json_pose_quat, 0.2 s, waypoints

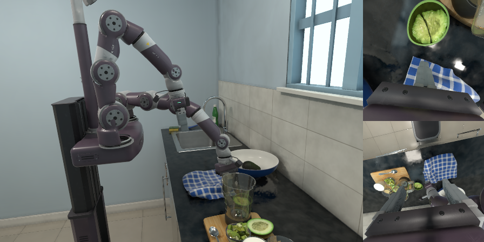R 332 -124 1271, 14 0 -99, 0 100 0, 94. L 535 -122 946, 8 -16 -98, -97 -24 -4, 0. Camera 213 -1038 1513, 12 96 -24, 99 -14 -6
{"right": {"position": [0.332, -0.124, 1.271], "rotation": [0.069, -0.002, 0.998, 0.002], "gripper": 0.094}, "left": {"position": [0.535, -0.122, 0.946], "rotation": [0.040, 0.782, -0.616, 0.081], "gripper": 0.000}}

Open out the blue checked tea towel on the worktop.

{"right": {"position": [0.331, -0.123, 1.272], "rotation": [0.062, -0.001, 0.998, 0.000]}, "left": {"position": [0.530, -0.113, 0.963], "rotation": [0.035, 0.747, -0.659, 0.076], "gripper": 0.012}}
